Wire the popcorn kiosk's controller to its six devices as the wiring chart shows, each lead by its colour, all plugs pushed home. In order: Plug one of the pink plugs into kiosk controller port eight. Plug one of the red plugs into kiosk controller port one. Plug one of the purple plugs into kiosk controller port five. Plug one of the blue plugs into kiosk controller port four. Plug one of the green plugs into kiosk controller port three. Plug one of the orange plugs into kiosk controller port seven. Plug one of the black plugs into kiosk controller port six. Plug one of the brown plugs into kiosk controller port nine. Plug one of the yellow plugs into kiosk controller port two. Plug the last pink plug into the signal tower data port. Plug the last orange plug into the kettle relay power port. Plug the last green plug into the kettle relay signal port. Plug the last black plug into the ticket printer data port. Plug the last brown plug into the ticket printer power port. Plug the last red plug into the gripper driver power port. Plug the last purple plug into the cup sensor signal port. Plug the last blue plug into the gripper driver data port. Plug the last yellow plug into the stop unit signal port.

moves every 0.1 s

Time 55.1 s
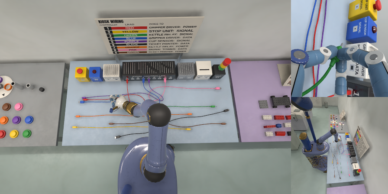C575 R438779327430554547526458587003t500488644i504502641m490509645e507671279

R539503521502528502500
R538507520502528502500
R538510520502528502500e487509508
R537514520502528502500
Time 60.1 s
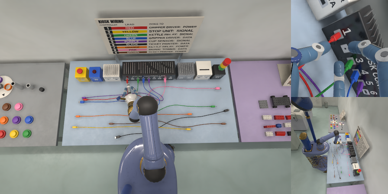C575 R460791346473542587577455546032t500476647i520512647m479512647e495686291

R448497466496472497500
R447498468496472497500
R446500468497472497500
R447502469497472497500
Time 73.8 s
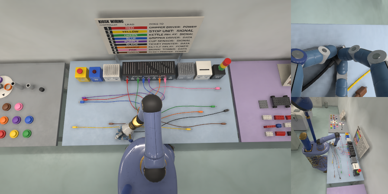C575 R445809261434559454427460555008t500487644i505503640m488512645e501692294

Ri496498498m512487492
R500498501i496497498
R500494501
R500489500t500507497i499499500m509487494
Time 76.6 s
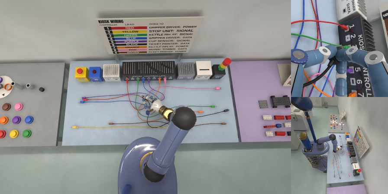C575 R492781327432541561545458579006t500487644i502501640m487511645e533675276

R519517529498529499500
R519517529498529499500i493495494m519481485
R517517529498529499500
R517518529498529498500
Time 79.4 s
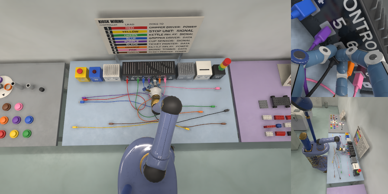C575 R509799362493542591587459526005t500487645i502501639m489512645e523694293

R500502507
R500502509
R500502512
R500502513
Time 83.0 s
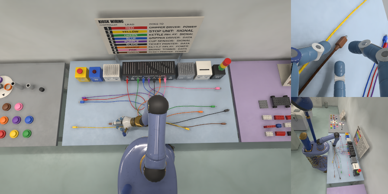C575 R442804283419559496467460586032t500476647i521512646m479512647e507687292

R501500499
hold
R498501501t500502500i499499500m502499500
R485506504500502500500t500504499i496497499m504497499e486506504
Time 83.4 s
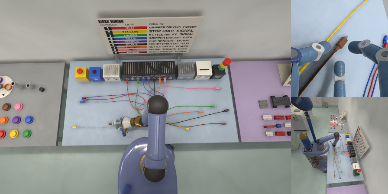C575 R441804283419559496467460586031t500477647i520512646m480512647e507687292

R473512506500503500500t500502500i499499500m501499500
R474514504
R485512501
R494508500
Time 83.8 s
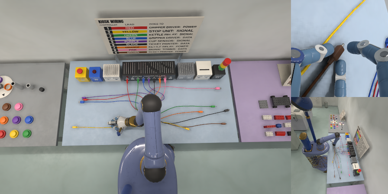C575 R432809285419559498469460586024t500483645i519511646m484513646e500693295

Rt500499502i498499501m500498501
Rt500503502i493496500m504494501
Rt500499503i496498500m500496501
Rt500501500i491495496m505493497
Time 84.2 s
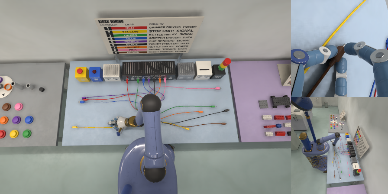C575 R432809285419559498469460586014t500488645i515508647m488511646e500694295

R499502501t500505497i487493492m510490493
R499499501t500508495i484491490m514488490
R499495501t500508496i489494493m513489492
R500488500t500507497i497498499m510491494
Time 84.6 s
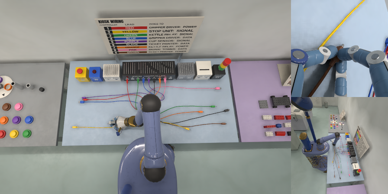C575 R431809285419559498469460586005t500488644i505503641m489509645e500693295

R500485500t500505498i501500501m507492496
R500490500
hold
Rt500506497
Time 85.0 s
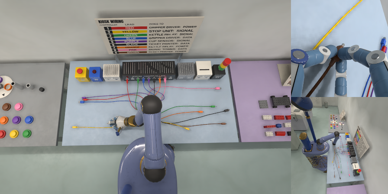C575 R431805285419559498469460586006t500487644i505503641m490509645e500688292

hold
hold
R503479503501505500500t500508496i498498499m509490494
R506458507501509501500t500510495i495497497m511489492
R507451515501511501500t500512494i494496496m513488491
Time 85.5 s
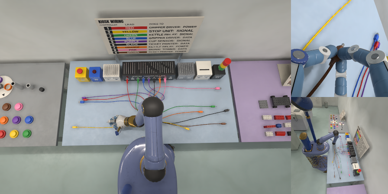C575 R433796287419559504475459588005t500488644i505502641m490509645e502680287

R509452525501511501500t500513493i492495494m515486489
R519456533500512502500t500515492i490494493m517485487
R533463535500513502500t500516491i489493492m518484486
R548476531501512503500i490494493e521483476
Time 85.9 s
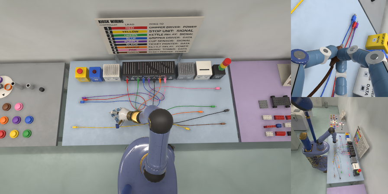C575 R441777300420557519492459591004t500488644i504502640m490509645e509663270

R558487525501511503500
R560494519501511503500
R559496516501512502500
R555499516500513502500
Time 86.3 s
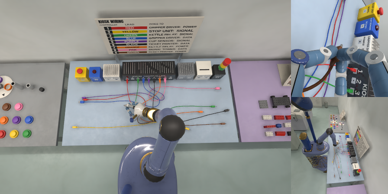C575 R463773309422554532507457590003t500489644i504501640m490509645e520661265

R552502518501514502500
R550506521501516502500i492494494m518483485
R550508524501518502500t500513492i495496496m515484488
R549510526501520502500t500511494i498498499m512486491
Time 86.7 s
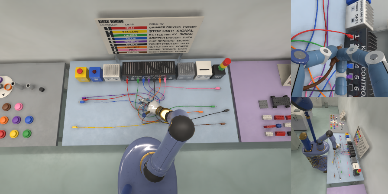C575 R489775320431551551531457585003t500488644i504501640m490509645e529664266

R549514527501523501500t500513492i495497497m514484489
R548517528502525501500t500515491i493495496m516483487
R548520528502526501500t499516490i492495494m517482485
R545522528502526501500
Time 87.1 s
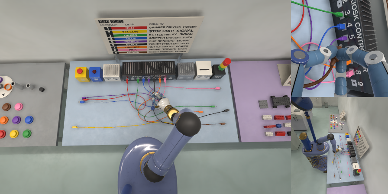C575 R511782333451548573559457568003t500488644i503501640m490509645e537672271

R543522528502527501500
R541521528501527501500
R541521528501527501500
R536523528501524500500
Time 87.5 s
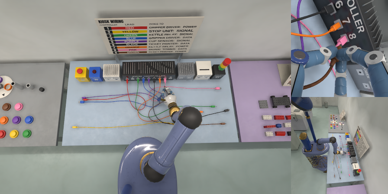C575 R530791346481546587581457540003t500489644i503501640m490509645e541682278

R530524529501520500500
R516519527501512500500t499516490i493495495m517481485
R504513523
R499507514
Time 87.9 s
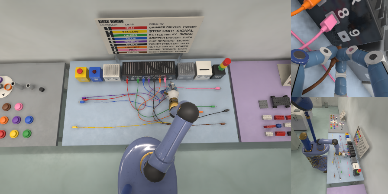C575 R540799357497545589587457524003t500489644i503501640m490509645e541692285

Rt499516490i494496496
Rt499514491i497498498m514482487
R499499500t499511494i502500501m510484491
Rt499512494
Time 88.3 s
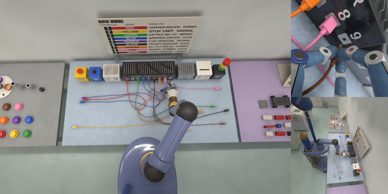C575 R539800359498545589587457524003t500488644i503501640m489509645e541692285

R499500500504501500500t499512493e498506505
R498500501508501500500t499512493
R498500504t499513493i499500500m511484490
R499499507t499512493i500500501m510484491
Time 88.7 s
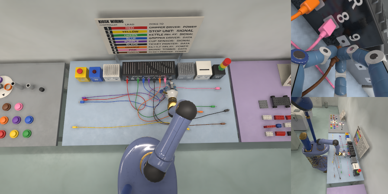C575 R539799359499539592587456520004t500488644i505501641m489509645e540695287

R500499507501500500500t500510495i493498496m514489491
R500500507
R500499507
R499499507
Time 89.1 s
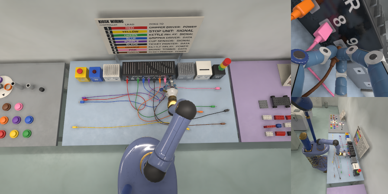C575 R539799362499538593587456519003t500488644i503501641m490509645e540696288

Rt500512494i492496495m516487489
Rt500514493i490495493m519486487
Rt500516491i488494491m521484484
hold
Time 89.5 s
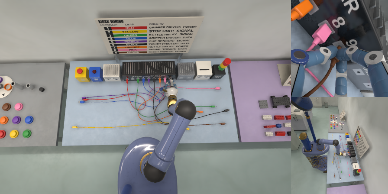C575 R539799363499538592587456519003t500489644i503501640m490510645e540696288

R500500503t500517490i486493489m522483483
R500501505t500518490i485492489m523482482
R499502508i485492488m524482481
R499502510t500518489
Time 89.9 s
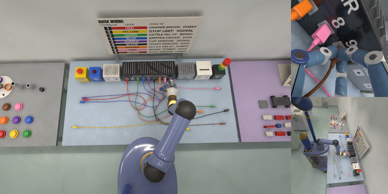C575 R539799363499538593587456519002t500489644i503501640m491510645e540696288

R499502512
hold
hold
R500501506t500518490m524483482
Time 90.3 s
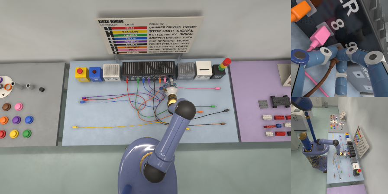C575 R539799364499538593587456519002t500489644i503501640m490509645e540697288

R499501504t500512493i491495494m518486487
R499501503t500502499i503502502m505493497
R499501503t500494502i512507506m495499501
R499501502t500493503i514509507m494499502
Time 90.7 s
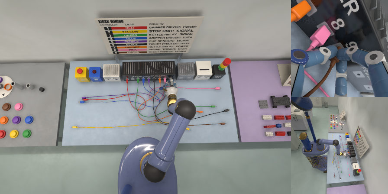C575 R539799364499538593588456519006t500487644i505502642m489510645e540696288

R499499500t500493503i512508506m493499502
R499491492t500494502i505503502
R499482483500502500500t500493501i503502500m495500500
R501481473499510501500t500492501i505503500m494503500
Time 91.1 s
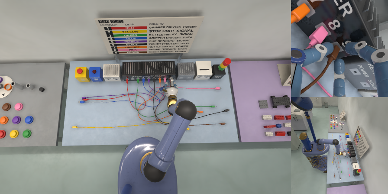C575 R538795361500538593588456519023t500480647i516509647m482509647e539692286

R504486467498518501500t500496500m496503500
R505492464497523501500t500499499m498502500
R506495463496527501500
R507497464496528500500
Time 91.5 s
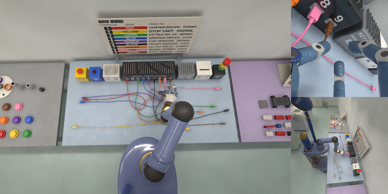C575 R542791346527542587590458492032t500476647i521512647m479512647e533685284

R507498463496528500500
R507498463497528501500
R506499463497528502500
R506501464497529502500
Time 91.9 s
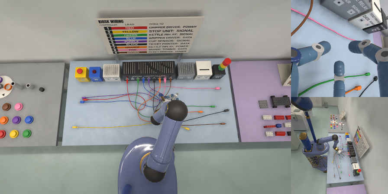C575 R546791329557547567582459459032t500476646i521512647m479512647e526682285

R507502465497529502500
R507503464497528502500
R506503464497528502500
R507504464498529503500
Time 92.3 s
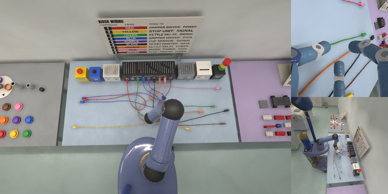C575 R550791315575551542564459435032t500476646i521512647m479512647e523682286

R508506465498529503500
R508507465499528504500
R507508464499528504500
R507508464499528504500
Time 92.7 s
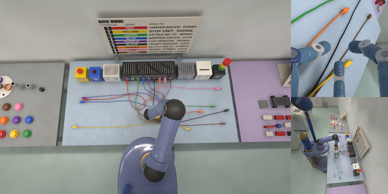C575 R553794298583555509535461415032t500476646i521512647m479512647e525683286

R508509466499527504500e519507498
R511518471499522503500e521515502
R513524479499515502500e518521506
R508517489
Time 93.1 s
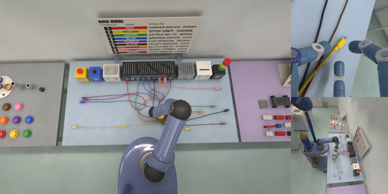C575 R558800284578559480506460408032t500476646i521512647m479512647e533688287

hold
R500501499500501500500
hold
hold
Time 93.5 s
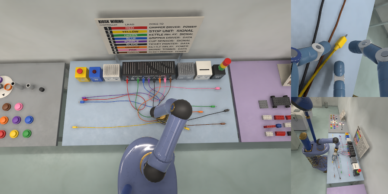C575 R559803282577559476502460408032t500476646i521512647m479512647e534690287

R513506492500501500500t500502500i498499499m502499499
R525513486500502500500t500503499i495497498m505498498
R523515488t500501500i498499500m502500500
R513514493t500502499i497498499m504498499
